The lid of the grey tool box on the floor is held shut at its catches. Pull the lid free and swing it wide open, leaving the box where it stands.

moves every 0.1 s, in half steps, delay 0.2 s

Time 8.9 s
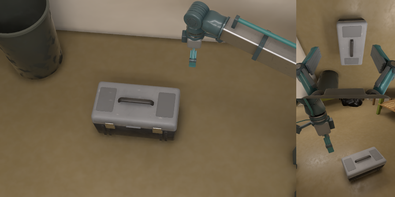C560 R531814487500600500487500401096e553761475

hold
R500506500
R500518500e500518500
R500536500e500536500
R500554500e500554500
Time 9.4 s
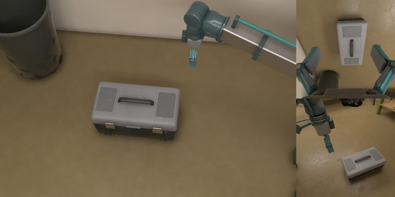C560 R531814487500600500487500401096e553761475

R500566500e500566500
R500568500e502566499
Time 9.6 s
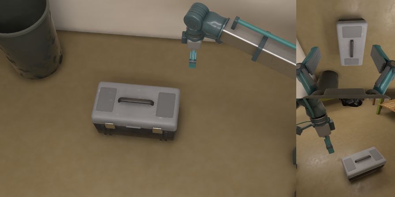C560 R531817487500600500487500401096e553764475

R500566500e500566500
R500560500e500560500
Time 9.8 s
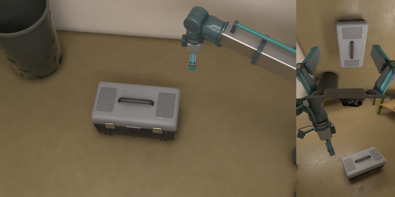C560 R531822487500600500487500401096e553769475

R500550500e500552500
R500534500e500536500
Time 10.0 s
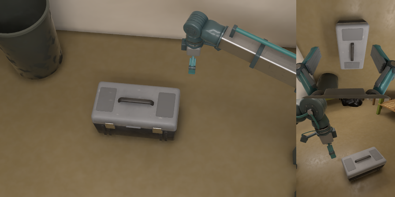C560 R531828487500600500487500401096e553774475

hold
hold
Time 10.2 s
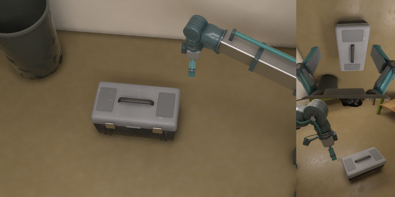C560 R531832487500600500487500401096e553779475

hold
hold
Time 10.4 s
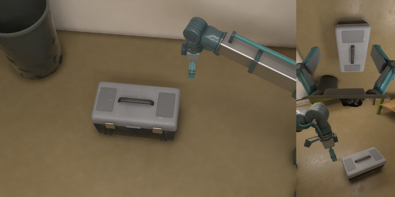C560 R531834487500600500487500401096e553781475

R489514488509500500500
R474528473517500497500
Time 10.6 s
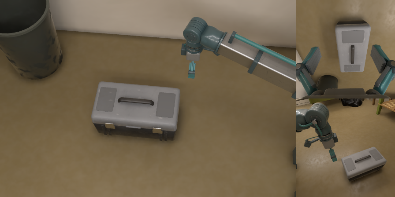C560 R531834487500600500487500401096e553781475

R456548454528500496500
R442562441537500496500
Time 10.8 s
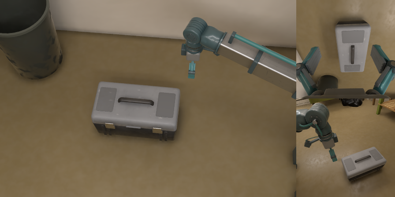C560 R531834487500600500487501401096e553781474

R433572430544500494500
R429578423549500493460
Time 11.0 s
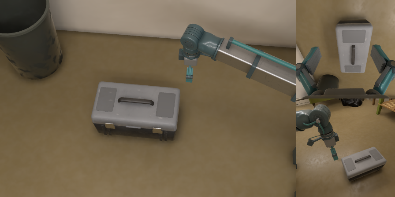C560 R528838484501600507487507401096e550784468

R427580419550500495460
R426582417550500495460
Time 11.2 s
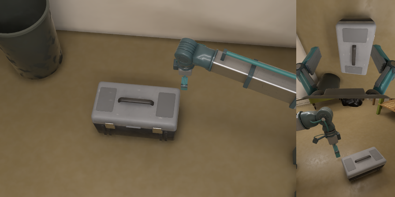C560 R523844478503598518487519403096e545790458

R426582417550500495460
R425580416552498494460
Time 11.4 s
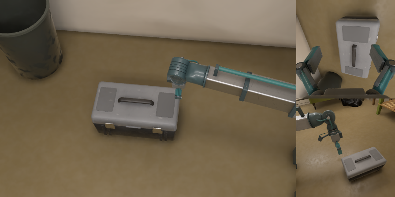C560 R518848474505596529488529405093e538797446

R425580418552498494463
R421578420552498494500
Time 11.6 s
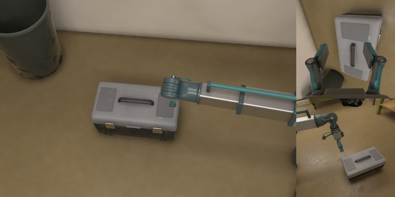C560 R511857465507589545488546412062e532806434

R419580421552500494500
R417584425550500495500
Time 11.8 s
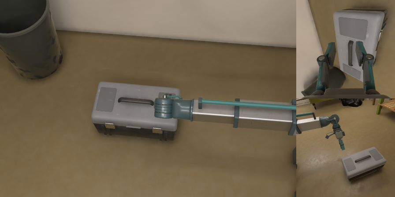C560 R505863458508581558490558419033e525816422

R418590431549500493500
R419594442549500493500
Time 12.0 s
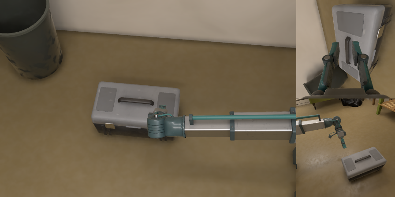C560 R500868454509574566491567426026e518826411

R420598451551500492500
R420602460552500494500
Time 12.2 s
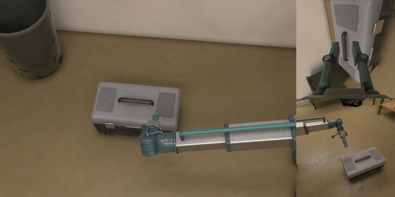C560 R492877446511561578492579439026e510838402

R419606470552500494500
R421606482550500495500
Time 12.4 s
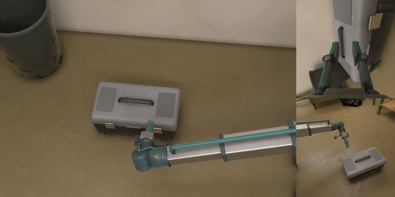C560 R485885442512549586494587451026e503851394

R427602497547500494500
R437596510543500494500
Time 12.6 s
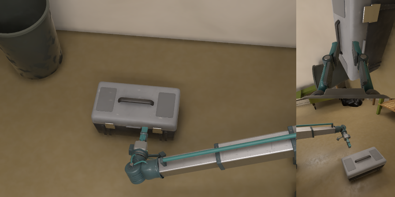C560 R479893439513536592495593464026e495865388

R447582516537498496500
R461568520529498495500
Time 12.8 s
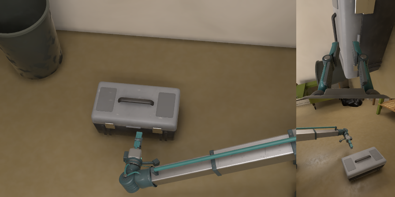C560 R472902438513523597497597478026e488880385

R473548517521500497500
R483530514515500498500
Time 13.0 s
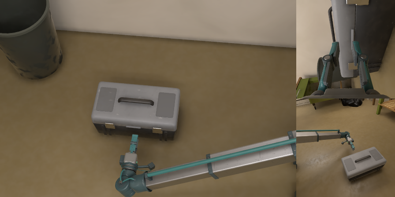C560 R467909439513511598498599489026e483893385

R490516508
hold
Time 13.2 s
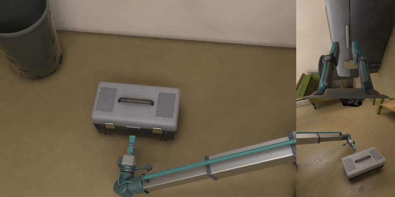C560 R465914441513504599500600496026e480901386

hold
hold
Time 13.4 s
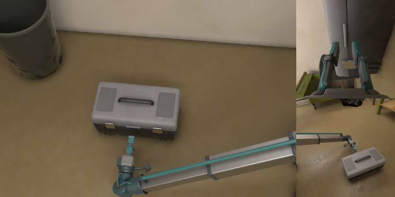C560 R464915441513501599500600499026e479905387

R501498522
R504498544
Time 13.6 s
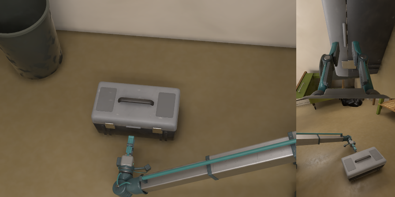C560 R464916441513500599500600500026e479905387

R507496562
R507498565
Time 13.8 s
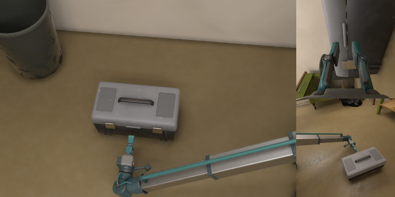C560 R464916443513500599500600500026e479905388

R506498556
R504500544
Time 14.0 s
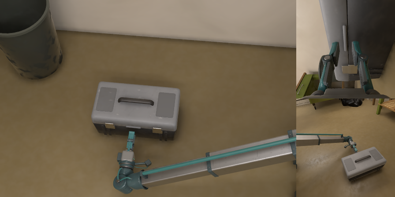C560 R464915447513500599500600500026e479905392

R502500529
R501500518
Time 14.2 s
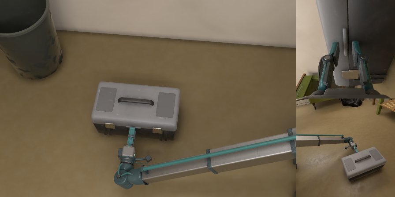C560 R465915452513500599500600500026e480904397

R501500511
hold
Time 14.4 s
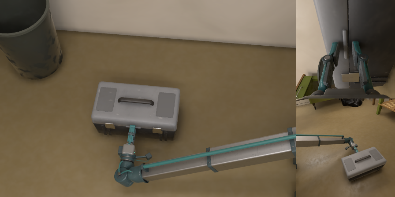C560 R465915455513500599500600500026e480904399

R500500504500500500474
hold
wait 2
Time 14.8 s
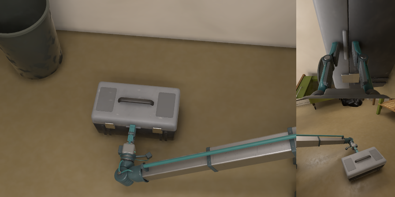C560 R465915455513501599500600500026e480904400

hold
R500498504502500499500
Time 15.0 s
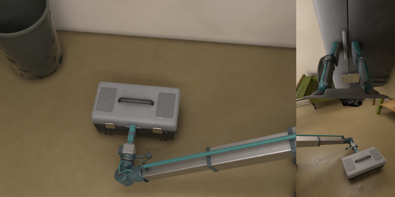C560 R465915455513501599500600499021e480904400

hold
hold
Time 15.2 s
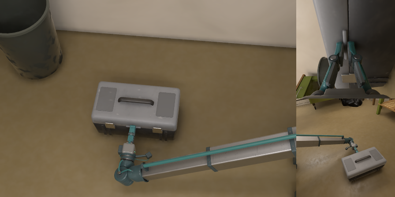C560 R465915456513501599500600499008e480904400

hold
hold
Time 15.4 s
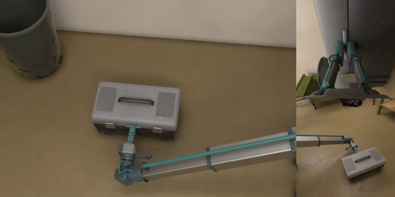C560 R465915456513501599500600499007e480904400

R500494504497500499500
R500486504494500501500
R501472506488500502500
R500458509480500502500
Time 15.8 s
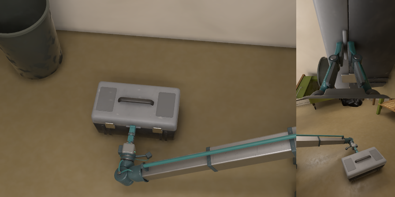C560 R465915456513501599500600499007e480904400

R501438511472500504500
R502426512465500503500
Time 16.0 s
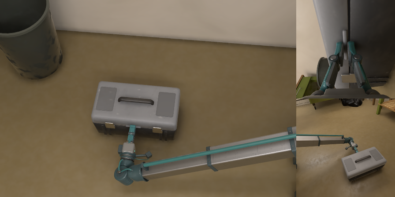C560 R465914456513503599500600497007e480902400

R505414518457500506500
R507406526453500506500
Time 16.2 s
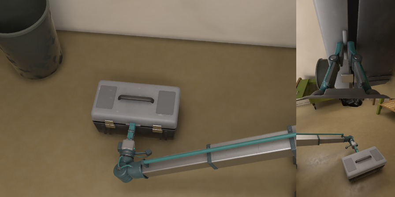C560 R465910457513511599499599489007e481894401

R510404534451500507500
R511406540451500507500
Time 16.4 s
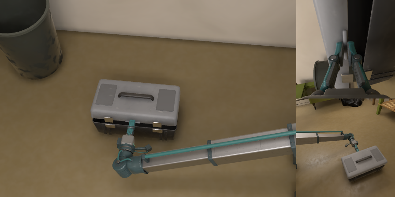C560 R465903458513522597497598478007e481882403

R510410547449500508500
R508414551449500508500
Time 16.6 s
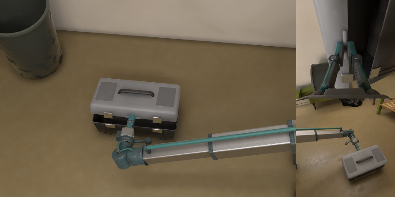C560 R466895461512536593496593464007e483868407

R506418561448500506500
R507424565448500506500
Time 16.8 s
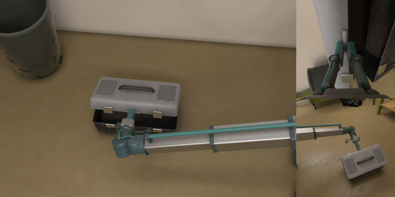C560 R466888464511549587494587452007e484855414

R506428572448500506500
R507434578449500508500
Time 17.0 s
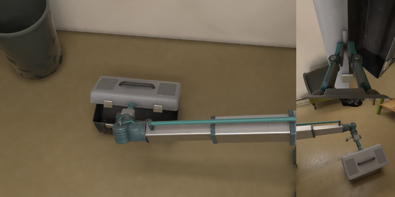C560 R467881469510561578492579439007e486842422

R507442583449500508500
R508448587449500508500
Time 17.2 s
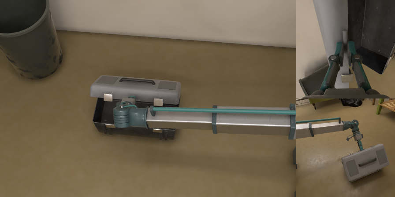C560 R467875474509572568491569428007e487831432

R507454590449500508500
R509460594449500508500
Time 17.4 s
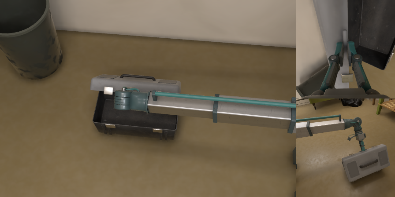C560 R468870481508582557490558419007e488822443

R511468597449500508500
R512474599448500506500
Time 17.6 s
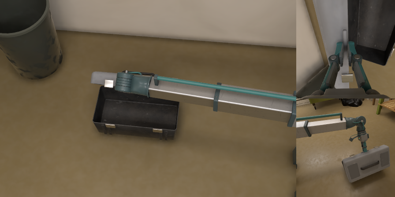C560 R469866488506589545489545411007e490814456

R513484601448500506500
R513492601448500506500
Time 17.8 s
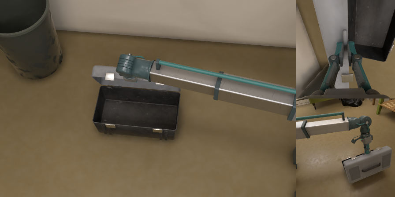C560 R470863496504595531488532406007e491809469

R513500598451500507500
R513504593453500506500
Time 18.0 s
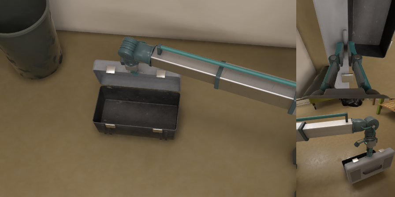C560 R471861504503598517488517402007e493805484

R511510581457500506500
R511512569463500504500
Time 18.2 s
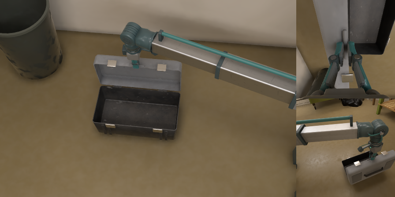C560 R472860512501600503487503401007e494804499

R509514552471500505500
R506512540479500503500
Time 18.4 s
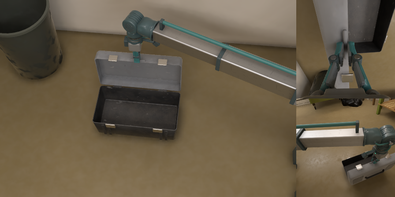C560 R473860520499600490488490401007e496804512

R504510523
R503508510494500501500
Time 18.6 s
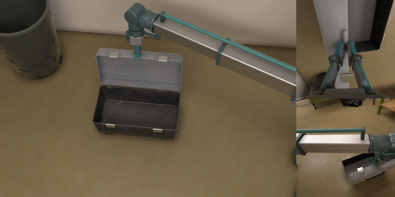C560 R474861525498598481488481403007e496805521

hold
hold
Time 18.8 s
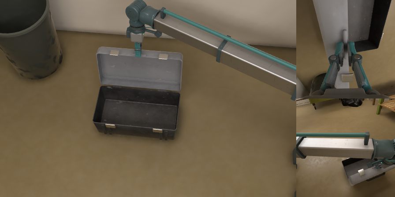C560 R474862527497597477488477404007e497807526

R501504497
hold
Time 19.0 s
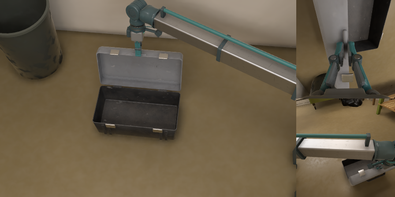C560 R474862528497597475488475404007e497807527

R500500500
hold
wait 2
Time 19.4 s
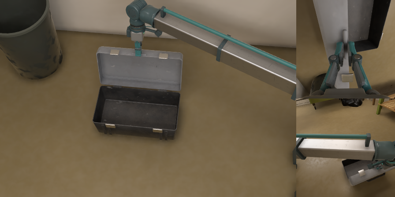C560 R474862528497597475488475404007e497807527

R499500498500500500518
hold
hold
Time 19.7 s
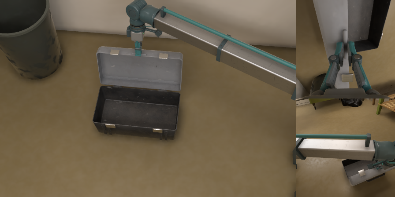C560 R474862528497597475488475404007e497807528

hold
hold
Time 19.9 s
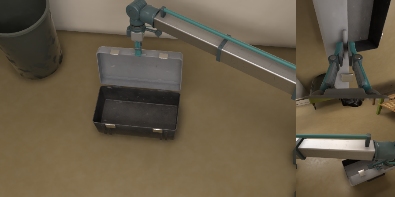C560 R474862528497597475488475404013e497807528

hold
R501496502
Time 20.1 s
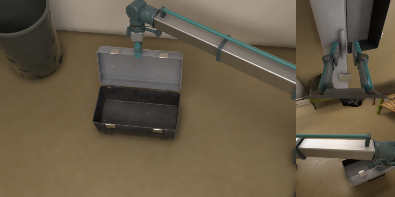C560 R474862528497597475488475404026e497807527

R502484503
R505464504500500500540
R513436502500500500540
